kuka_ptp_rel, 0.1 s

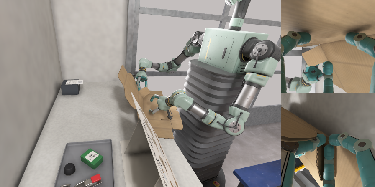R joints 3 41 3 105 -126 91 -62, 441 -285 60, 35 66 -67, -57 -41 -71, 8, tips 0 -13 145, 9 5 145, -10 8 144. L joints 18 12 -40 107 -154 79 66, 416 -89 32, 19 -76 -63, 77 51 -39, 63, tips 0 39 147, 34 -20 147, -35 -20 147. Torso joints 465. Base. Camera 861 666 549, -37 -82 -44, -92 37 8

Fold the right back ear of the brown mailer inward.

R: PTP_REL {A1 -0.30, A2 -3.15, A3 0.51, A4 0.34, A5 -2.69, A6 -1.91, A7 4.03}
R: GRIP(0.0)
R: SET_thumb({thumb_x 0.0, thumb_y 2.6, thumb_z -1.7})
R: SET_index({index_x -3.0, index_y -1.3, index_z -2.5})
R: SET_middle({middle_x 3.0, middle_y -2.1, middle_z -2.4})
L: GRIP(65.8)
L: SET_thumb({thumb_x 0.0, thumb_y 1.3, thumb_z 0.1})
